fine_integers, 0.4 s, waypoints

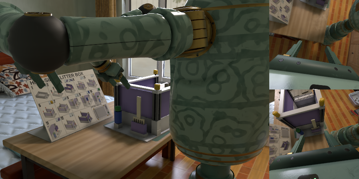R 406 -30 1050, -12 -70 -71, -99 17 0, 68. L 429 307 1106, -4 -50 -87, -100 9 -1, 80. Base. Camera -146 788 1265, 50 -84 -23, -86 -51 0
40610,-3026,105006,15871,-18813,6548,6786,42923,30729,110615,18343,-20057,4978,8045,0,0,0

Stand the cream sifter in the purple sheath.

40660,-2407,106062,15949,-18888,6541,7286,42929,30715,110619,18346,-20073,4952,8045,1,22,0
